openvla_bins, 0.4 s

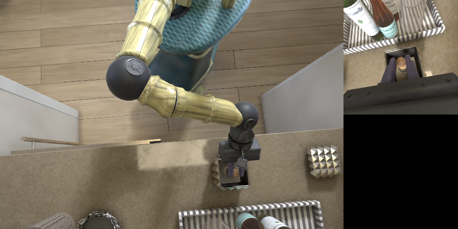R 203 182 809, 6 80 60, -100 9 -1, 22. Camera 1916, 0 -15 -99

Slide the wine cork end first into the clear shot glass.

128 132 153 128 128 128 34
